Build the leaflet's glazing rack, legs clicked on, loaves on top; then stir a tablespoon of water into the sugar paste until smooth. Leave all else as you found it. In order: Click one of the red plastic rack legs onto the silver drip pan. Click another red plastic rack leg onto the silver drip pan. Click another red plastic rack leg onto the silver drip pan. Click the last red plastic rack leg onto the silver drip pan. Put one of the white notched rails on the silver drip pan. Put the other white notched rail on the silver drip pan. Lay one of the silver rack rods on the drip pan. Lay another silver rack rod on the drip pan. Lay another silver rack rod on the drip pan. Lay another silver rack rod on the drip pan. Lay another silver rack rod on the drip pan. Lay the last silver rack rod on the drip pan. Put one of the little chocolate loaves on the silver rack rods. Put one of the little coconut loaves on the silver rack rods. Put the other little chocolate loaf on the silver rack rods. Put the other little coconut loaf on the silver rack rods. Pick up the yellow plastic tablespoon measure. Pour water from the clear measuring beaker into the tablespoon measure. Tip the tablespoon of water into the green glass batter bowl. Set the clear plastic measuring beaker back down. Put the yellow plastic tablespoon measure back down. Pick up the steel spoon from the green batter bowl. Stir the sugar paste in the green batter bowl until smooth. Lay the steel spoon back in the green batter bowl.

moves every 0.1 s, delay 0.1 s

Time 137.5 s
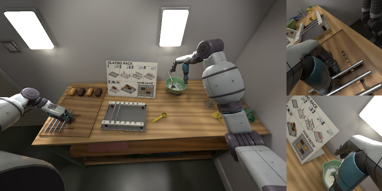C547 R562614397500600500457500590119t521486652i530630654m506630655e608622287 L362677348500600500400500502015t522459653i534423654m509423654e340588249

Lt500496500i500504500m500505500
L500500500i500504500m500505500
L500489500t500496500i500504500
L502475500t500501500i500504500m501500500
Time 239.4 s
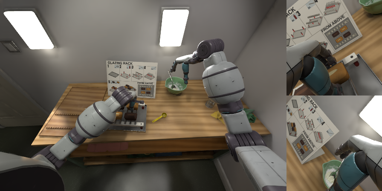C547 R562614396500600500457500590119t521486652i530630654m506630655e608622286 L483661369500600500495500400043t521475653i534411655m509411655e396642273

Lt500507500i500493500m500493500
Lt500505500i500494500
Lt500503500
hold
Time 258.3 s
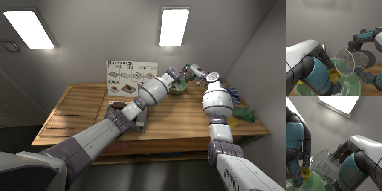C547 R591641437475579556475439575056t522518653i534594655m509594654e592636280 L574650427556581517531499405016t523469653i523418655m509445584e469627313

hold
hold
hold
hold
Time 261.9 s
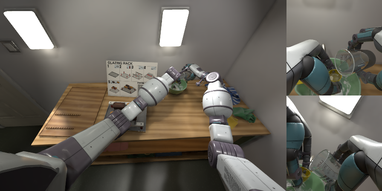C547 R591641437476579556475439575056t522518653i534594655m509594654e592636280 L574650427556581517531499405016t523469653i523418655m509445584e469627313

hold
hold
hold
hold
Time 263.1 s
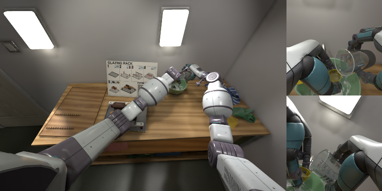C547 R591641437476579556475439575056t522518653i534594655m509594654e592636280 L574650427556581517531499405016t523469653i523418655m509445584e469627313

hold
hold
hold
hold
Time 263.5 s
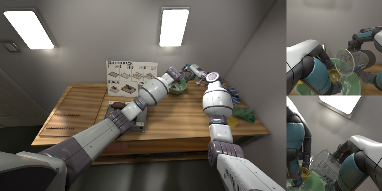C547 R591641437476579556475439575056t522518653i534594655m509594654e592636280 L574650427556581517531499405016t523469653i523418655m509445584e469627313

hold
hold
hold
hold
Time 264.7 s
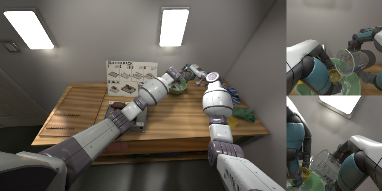C547 R591641437476579556475439575056t522518653i534594655m509594654e592636280 L574650427556581517531499405016t523469653i523418655m509445584e469627313

hold
hold
R498500499
R497499498501500499500
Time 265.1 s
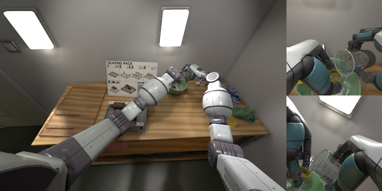C547 R591641437476579556475439575056t522518653i534594655m509594654e592636280 L574650427556581517531499405016t523469653i523418655m509445584e469627313

R497499499
hold
hold
hold
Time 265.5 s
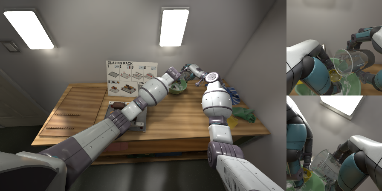C547 R591641437477579557474438574056t522518653i534594655m509594654e591636280 L574650427556581517531499405016t523469653i523418655m509445584e469627314

hold
R500500500500500499500
hold
hold
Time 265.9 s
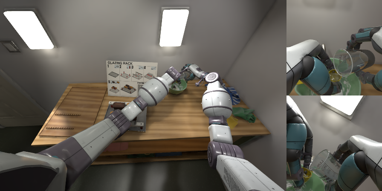C547 R591641437477579557474439574056t522518653i534594655m509594654e591636280 L574650427556581517531499405016t523469653i523418655m509445584e469627313

hold
hold
hold
hold
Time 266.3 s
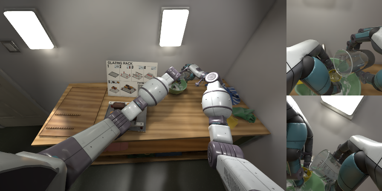C547 R591641437477579557474439574056t522518653i534594655m509594654e591636280 L574650427556581517531499405016t523469653i523418655m509445584e469627313

hold
hold
R500499499
R500498499
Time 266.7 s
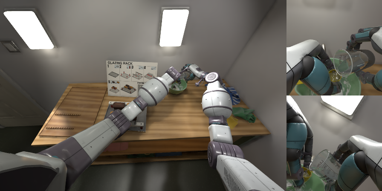C547 R591641437477579557474439574056t522518653i534594655m509594654e591636280 L574650427556581517531499405016t523469653i523418655m509445584e469627313

R500498499501500499500
hold
hold
hold
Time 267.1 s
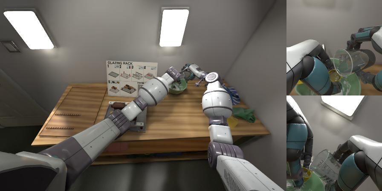C547 R591641437478579558473438574056t522518653i534594655m509594654e591637279 L574650427556581517531499405016t523469653i523418655m509445584e469627313

hold
hold
hold
hold
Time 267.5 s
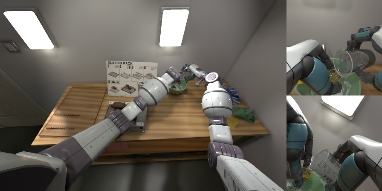C547 R591641437478579558473438574056t522518653i534594655m509594654e591637279 L574650427556581517531499405016t523469653i523418655m509445584e469627313

hold
hold
hold
hold
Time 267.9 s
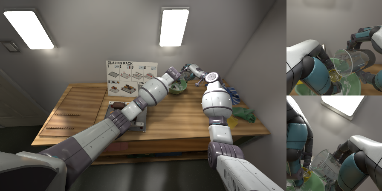C547 R591641437478579558473438574056t522518653i534594655m509594654e591637279 L574650427556581517531499405016t522469653i523418655m509445584e469627313

hold
hold
hold
hold
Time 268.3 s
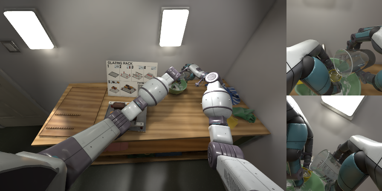C547 R591641437478579558473438574056t522518653i534594655m509594654e591637279 L574650427556581517531499405016t522469653i523418655m509445584e469627313

hold
hold
hold
hold
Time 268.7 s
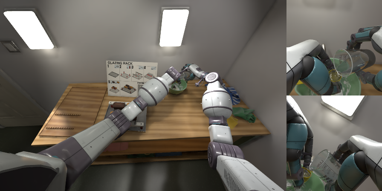C547 R591641437478579558473438574056t522518653i534594655m509594654e591637279 L574650427556581517531499405016t522469653i523418655m509445584e469627313

hold
hold
hold
hold
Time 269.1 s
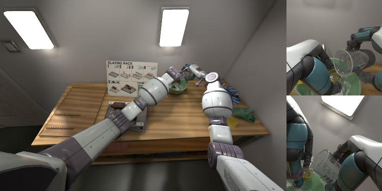C547 R591641437478579558473438574056t522518653i534594655m509594654e591637279 L574650427556581517531499405016t522469653i523418655m509445584e469627313

hold
hold
hold
hold
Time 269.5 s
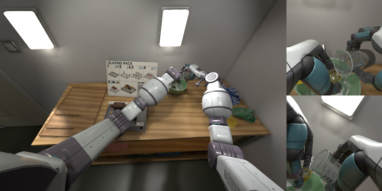C547 R591641437478579558473438574056t522518653i534594655m509594654e591637279 L574650427556581517531499405016t522469653i523418655m509445584e469627313

R500500500
R501501501498500503500
R501502501496500507500
R502500501494500509500
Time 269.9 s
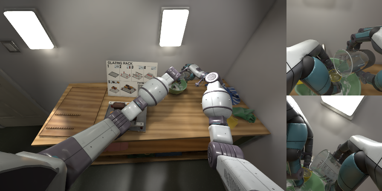C547 R591641437477579557474439574056t522518653i534594655m509594654e591636280 L574650427556581517531499405016t522469653i523418655m509445584e469627314

R502498501494500509500
R502494501494500509500
R501493501495500508500
R501494500497500505500
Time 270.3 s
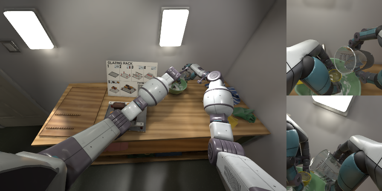C547 R591640437465580549483443580056t522518653i534594655m509594654e592633283 L574650427556581517531499405016t522469653i523418655m509445584e469627313

hold
hold
hold
hold
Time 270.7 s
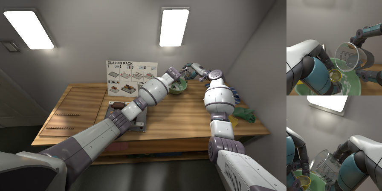C547 R591639437463579548484444581056t522518653i534594655m509594654e592633284 L574651427556581517531499405016t522469653i523418655m509445584e469627313

hold
hold
hold
hold
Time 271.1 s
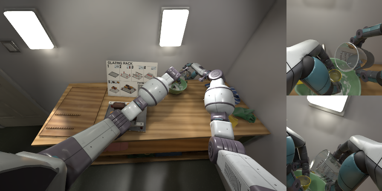C547 R591639437463579548484444581056t522518653i534594655m509594654e592633284 L574650427556581517531499405016t522469653i523418655m509445584e469627313

hold
hold
hold
hold
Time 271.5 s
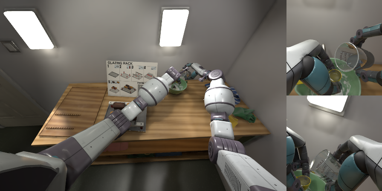C547 R591639437463579548484444581056t522518653i534594655m509594654e592633284 L574650427556581517531499405016t522469653i523418655m509445584e469627313

hold
R510501494498501503500
R522504488496503508500
R534508480495505513500e507507487
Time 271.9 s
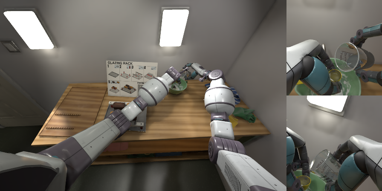C547 R594639435461579547487445582056t522518653i534594655m509594654e594633282 L574650427556581517531499405016t522469653i523418655m509445584e470627313

R538511474493506517500 L501500499499501502500
R539513468492506518500 L501499501498507508500
R537511467492506518500 L502497503497514515500
R534513466492506519500 L502496504497518519500t499496499m500500501
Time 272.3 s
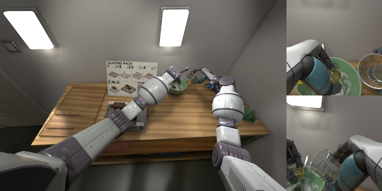C547 R608644424447573543506452588056t522518653i534594655m509594654e598637274 L574650427551585512525499403016t522469653i523418655m509445584e470623318

R532514466492506519500 L502498502497519521500t500495499i501505499
R532514466492506519500 L502498502499520522500t500494499i501506499m500500499
R531513467493506519500 L503496502501521523500t500493499i501507499m500499497
R531513467492506518500 L503496501502521523500t500492499m500500497e512468518
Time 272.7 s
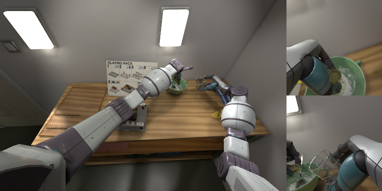C547 R621649410432560541526467591056t522518653i534594655m509594654e601642264 L574650428524597500498500400016t522468653i523418655m509445584e474610326

R529513466492506518500 L503497500504522524500t500492499i501508498m500500497e512469516
R530514465492505519500 L503497501507523524500i501509498m500499497e507467516
R530518466493505519500 L504497500509524524500t500491499
R527527470493505516500 L503498499511524524500
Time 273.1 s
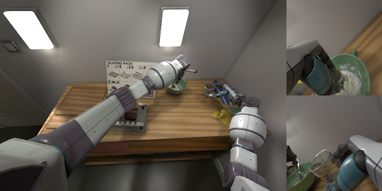C547 R633654396421545541540487591056t521518653i534594655m509594654e604645255 L574649429490599505465501406016t521468653i523419655m509444580e478597333

R519537476494504512500 L504501497513525523500t500492498i501507498e500491505
R510534486497502507500 L504500498517526522500t501494499e492494506
R503526495 L503498498519526521500i501506499m500501501
R500516499 L501501496522527520500t501495499i501505499m500501502
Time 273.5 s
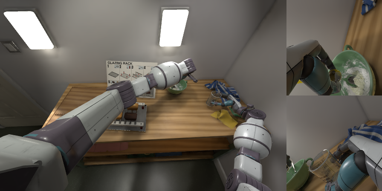C547 R640666388417535543545499589056t521518653i534594655m509594654e604646252 L574649429466589530437502422016t521468653i523418655m509444579e477595334

R500508499499500500500 L501502496524528519500t500495499m500501503
L500503496527529516500m500500503
L500502496527528512500
L499503496518518507500t501493499i501506499e474511499
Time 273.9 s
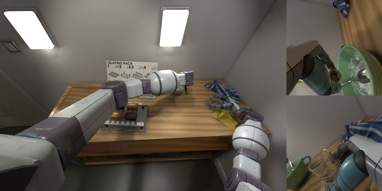C547 R640670388416535543545499589056t522518653i534594655m509594654e604646253 L575648430465561571411502454016t521468653i523418655m509445582e467596336

L500501499i501507499m500500499e490507498
L502499501501501500500m500500498
Lt500496499i500505499m500500499
R500502500 Lm500500501
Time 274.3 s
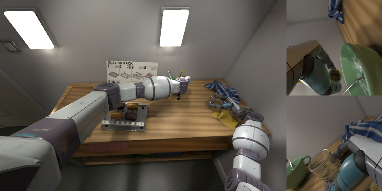C547 R641670387417535543545499589056t522518653i534594655m509594654e605646253 L576648429474546585405503470016t521468653i523418655m509445582e460599335

Lm500501503
hold
hold
hold
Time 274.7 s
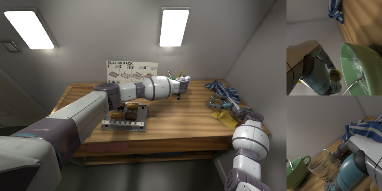C547 R641670387417535543545499589056t523518653i534594655m509594654e605646253 L576648429474547585405503469016t521468653i523418655m509446584e461599335

L500500500
Rt499514499i499492499m499493499 L500499500
Rt500505500i500497500m500497500 L501493501499498496500
Rt500499500i500501500m500501500 L501484501497496492500
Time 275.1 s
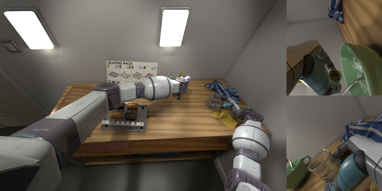C547 R641670387417535543545499589056t523517653i534594655m509594654e605646253 L576648429474547584405503469016t521468653i523418655m509446584e460599335

L499476497494492486500
Ri500501500m500501500 L495473492492489480500
Rt499500500i500501500m500501500 L491478483491487476500
Rt499498500i500503500m500503500 L487487475490486475500t500494499i501506499e481524488
